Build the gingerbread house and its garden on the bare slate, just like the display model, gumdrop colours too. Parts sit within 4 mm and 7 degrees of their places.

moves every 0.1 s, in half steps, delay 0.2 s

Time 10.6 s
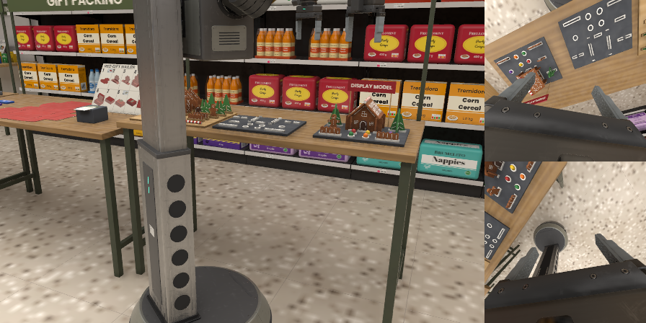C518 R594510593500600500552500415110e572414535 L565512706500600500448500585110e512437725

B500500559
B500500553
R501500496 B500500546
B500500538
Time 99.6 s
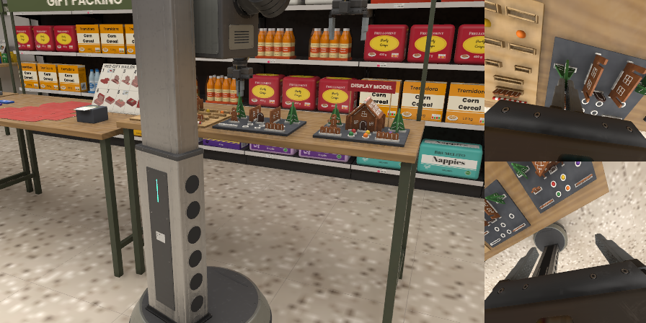C518 R592510635500600500576500435110e591414577 L499577747500600500590500457005e449473756

L500522500
L500512500
hold
hold
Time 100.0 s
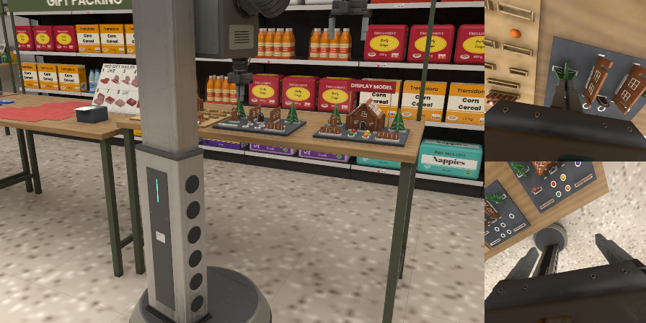C518 R592510635500600500576500435110e591414577 L499583747500600500590500457005e450477755

L500502500500500500515
hold
hold
hold
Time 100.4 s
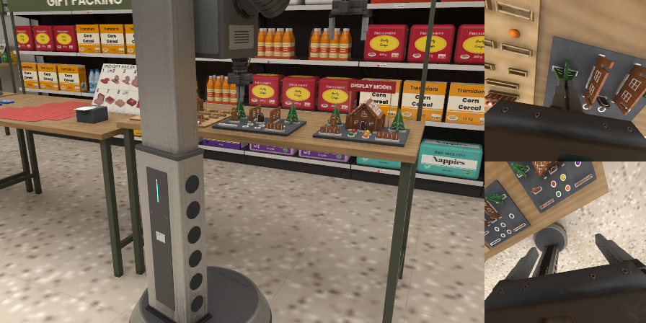C518 R592510635500600500576500435110e591414577 L499583746500600500590500457006e450477755

hold
L498500499
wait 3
L500484500
L500468500500498500514
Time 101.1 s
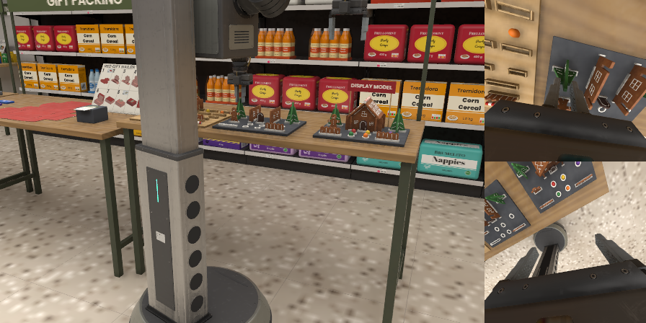C518 R592510635500600500576500435110e591414577 L499584746500600500590500457020e450477755

L497462501500496500500
L490468503500492500500
L472478513500480500500
L451488522499470502500
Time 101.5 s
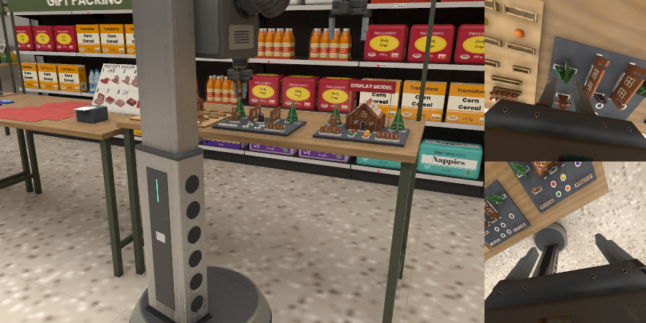C518 R592510635500600500576500435110e591414577 L498578747500600500591500459034e449474756

L437494532499464502500e439492514
L430496534500464500500e434492512
L428498533500462500500
L429500531500462500500
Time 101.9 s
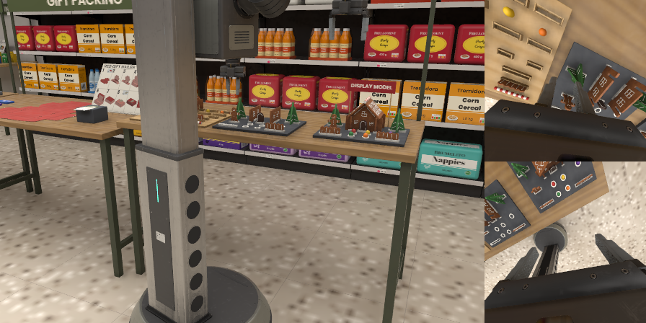C518 R592510635500600500576500435110e591414577 L488575752500600500598500479034e440472758

L426502532500460500500
L424504532500460500500
L424504532500460500500
L426502532500462500500
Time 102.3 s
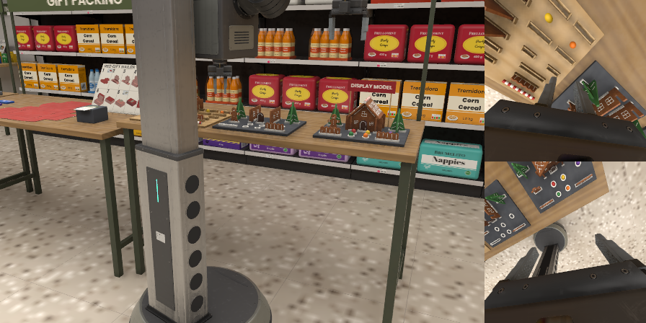C518 R592510635500600500576500435110e591414577 L473575759500600500600500507034e424472760

L426498532500462500500
L426496532500460500500e423514489
L426498532500460500500e428510486
L426500532501462503500e437508487
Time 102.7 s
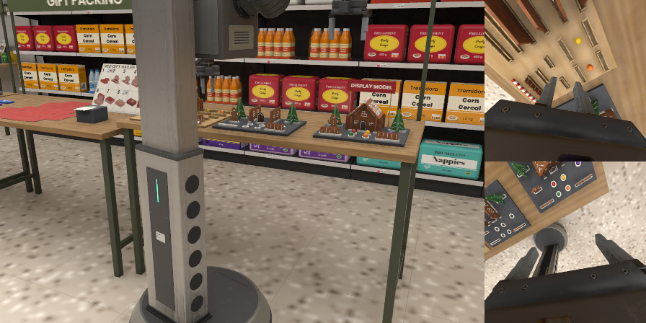C518 R592510635500600500576500435110e591414577 L458576765500600500594500535034e408473759

L426500532501462503500e442504485
L424500532500462500500e439502482
L426498532500460500500
L427498531500460500500
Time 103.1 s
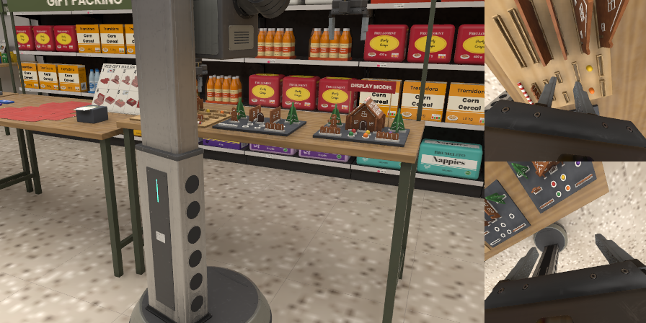C518 R592510635500600500576500435110e591414577 L442576772500600500580500559034e394475756

L427500531500460500500
L426502532500462500500
L425502534500462500500
L424500534500462500500
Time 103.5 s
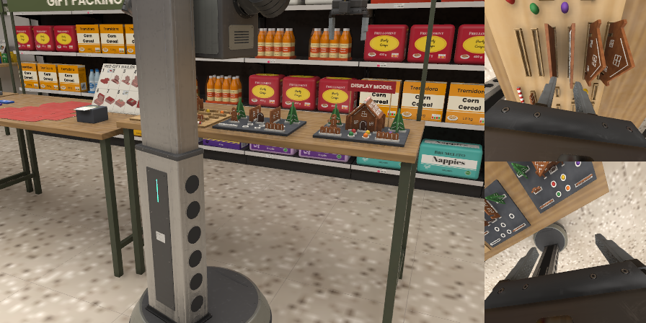C518 R592510635500600500576500435110e591414577 L427575779500600500560500580034e383476752

L428500533502462501500
L428504533502462501500
L431510530500460500500
L436516528499460502500
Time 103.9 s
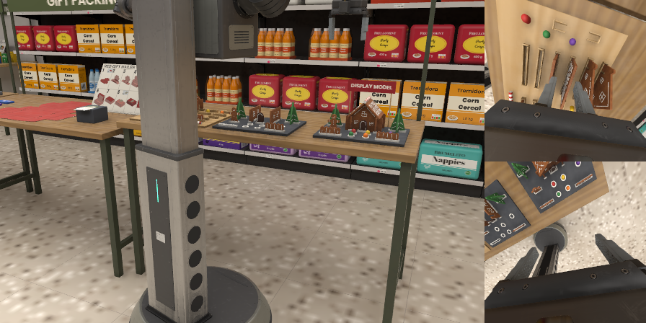C518 R592510635500600500576500435110e591414577 L412576786500600500536500593034e374477748

L450534524499462502500
L463550520502464501500
L477562511502468501500e516518508
L490562505500476500500
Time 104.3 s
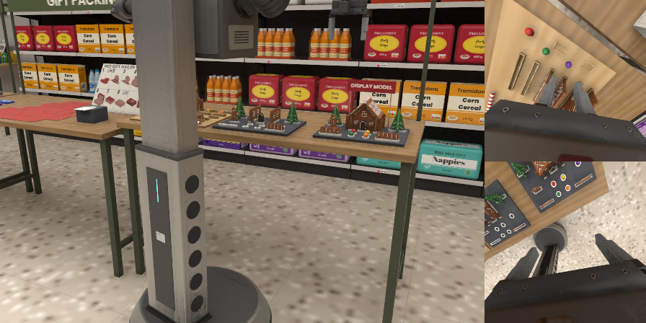C518 R592510635500600500576500435110e591414577 L400581791500600499509501600034e372479747

L500548500500484500500
L499532497
L500514500
L500504500
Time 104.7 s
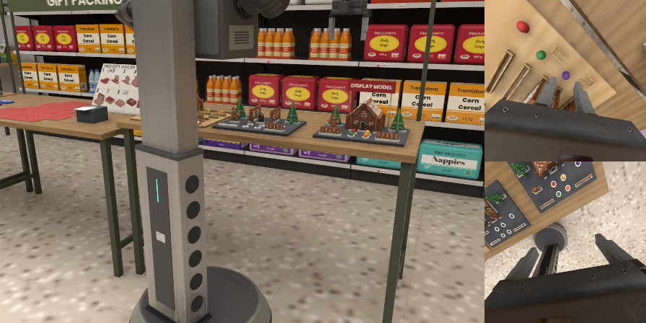C518 R592510635500600500576500435110e591414577 L398592792500600499493500600034e376484749

hold
L501500498500498500500
hold
hold
hold
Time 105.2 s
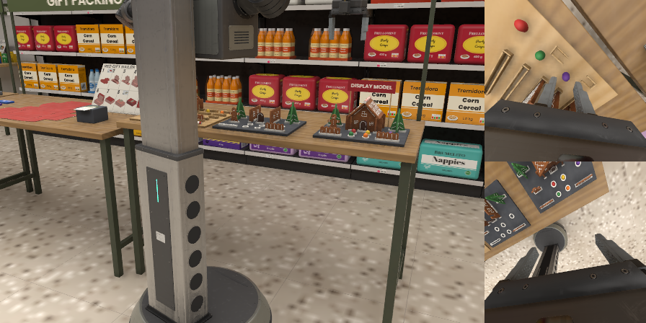C518 R592510635500600500576500435110e591414577 L397594792500600500492500600034e377485749

L499510502
L499520502
L499530502
L499534502
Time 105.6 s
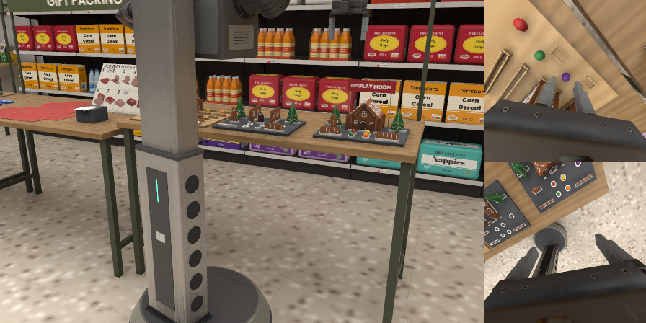C518 R592510635500600500576500435110e591414577 L397595792500600500492500600034e377485749

L500530500
L500522500
L500512500
hold
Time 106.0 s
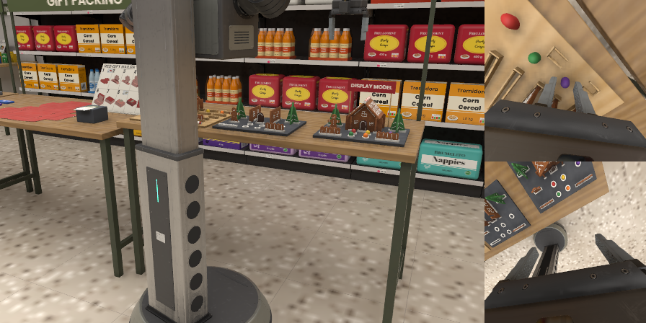C518 R592510635500600500576500435110e591414577 L397601793500600500492500600034e380489750

hold
L500500500500500500478
hold
hold
hold
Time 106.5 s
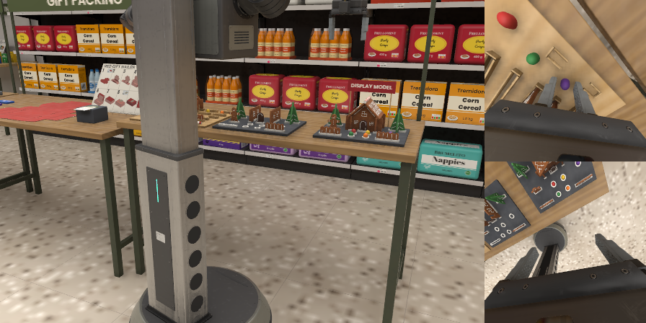C518 R592510635500600500576500435110e591414577 L397602793500600500492500600030e381490750

hold
L501500498500500500493
L501500498500500500504
hold
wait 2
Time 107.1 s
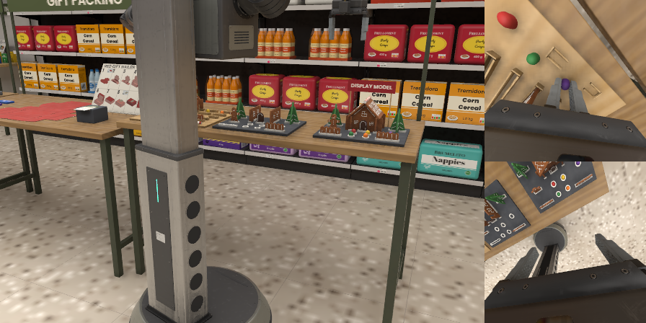C518 R592510635500600500576500435110e591414577 L397602793500600500492500600017e381490750

hold
L500482500
L501462498501502498500
L503432499501504498500
L506408496501504498500
L518396485499506497500
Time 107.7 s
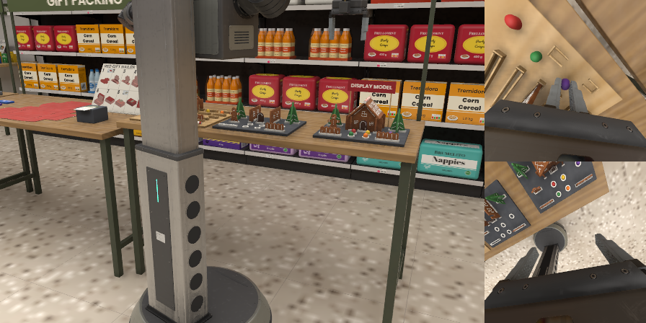C518 R592510635500600500576500435110e591414577 L397597793500600500493500600017e379488750

L531400473497508497500
L555418461497510497500
L576438451498510495500e491474497
L588462445498510495500
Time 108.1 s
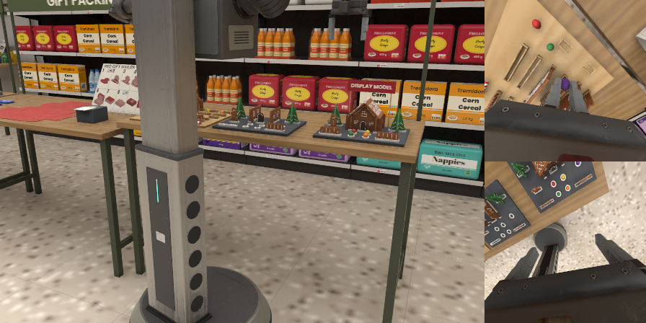C518 R592510635500600500576500435110e591414577 L402577789503600500497500600017e370480745

L594482441498510495500
L598498438498510495500
L598504438498508495500
L598510436498508495500e547498528
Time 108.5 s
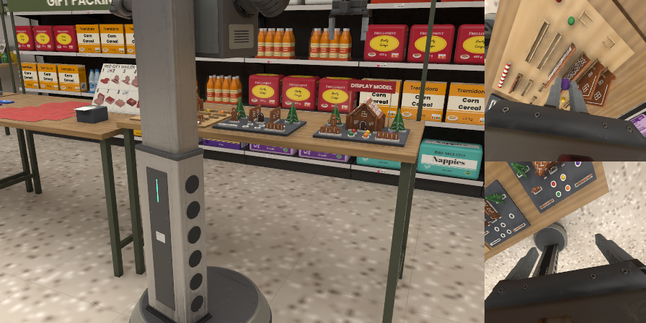C518 R592510635500600500576500435110e592414577 L421570777506600499505501600017e370476746

L598512436500508496500
L600510437500510496500
L600508437498510495500
L596510435498508495500
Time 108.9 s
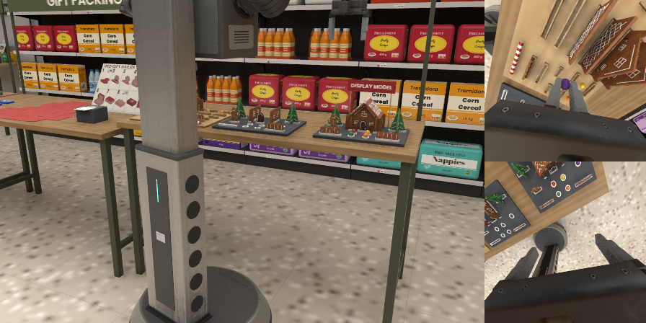C518 R592510635500600500576500435110e591414577 L441572764509600498510501599017e380476751

L598510436498508495500e584504527
L596510437500508496500
L598508438500508496500
L598510436500508496500
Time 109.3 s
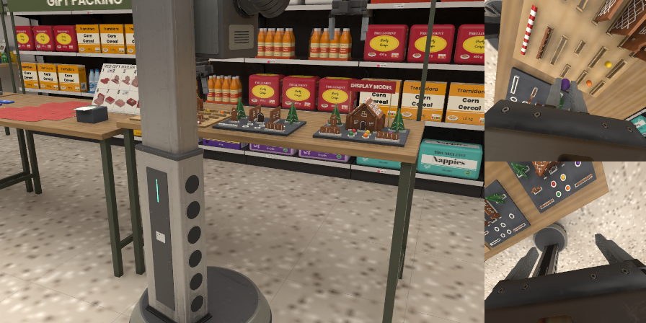C518 R592510635500600500576500435110e591414577 L461574751511599496517502599017e396478757

L598512436498510495500
L598512438498510493500e602516501
L596512437500508494500e604516496
L596510437500508496500e606516490
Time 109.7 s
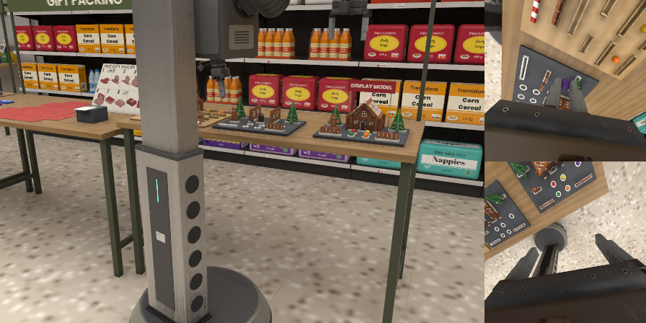C518 R592510635500600500576500435110e591414577 L482576738514599495523502597017e417481760

L596510437500508496500e606514484
L598510436500508496500
L598510436500508496500
L598510438498510495500
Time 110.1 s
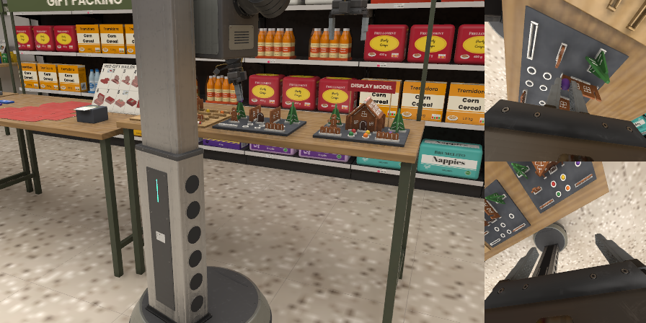C518 R592510635500600500576500435110e591414577 L502579725517598494529501596017e439484758

L598512438498510493500
L594514441500508494500e589518456
L594518441500508494500e589516450
L590530442500508496500
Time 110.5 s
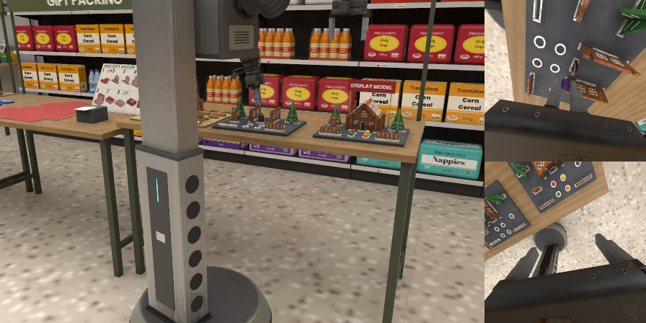C518 R592510635500600500576500435110e591414577 L522581712520598491535501594017e460489751

L585542444500510496500
L564552460500508496500
L540556479500506496500
L518548492
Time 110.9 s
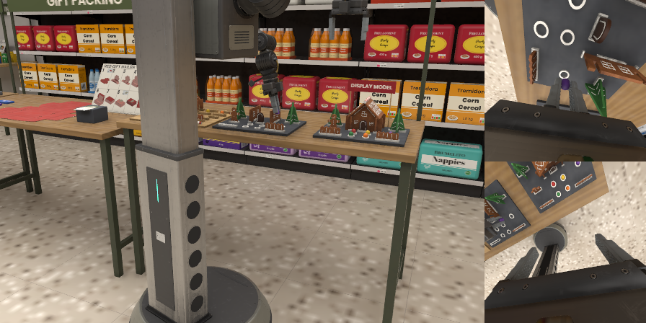C518 R593510635500600500576500435110e591414577 L540588700522597490541501591017e477494740

L503534499
L497518501501500498500
hold
hold
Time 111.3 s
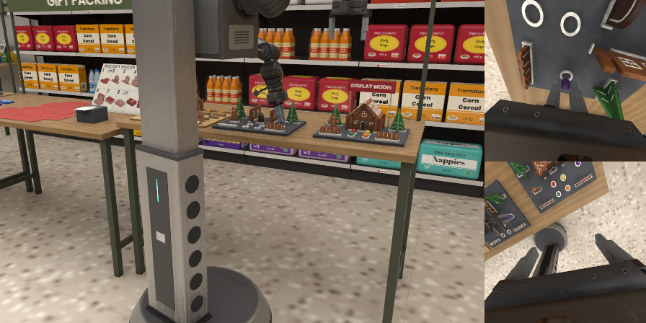C518 R592510635500600500576500435110e591414577 L544597698523597489543500590017e481502734

hold
L497506501
L497512503
L497514501
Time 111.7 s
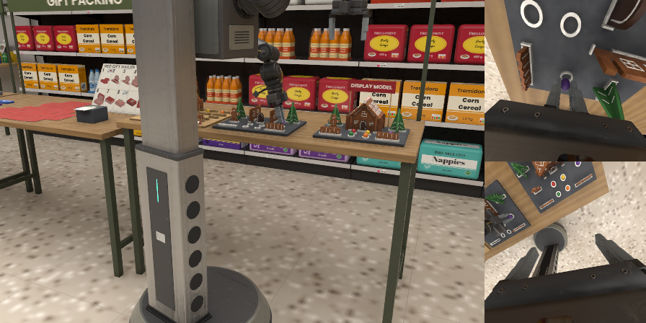C518 R593510635500600500576500435110e591414577 L544598698524597489543500590017e481502734

L499510502
L499506502
L497504501
L496504500504500508500
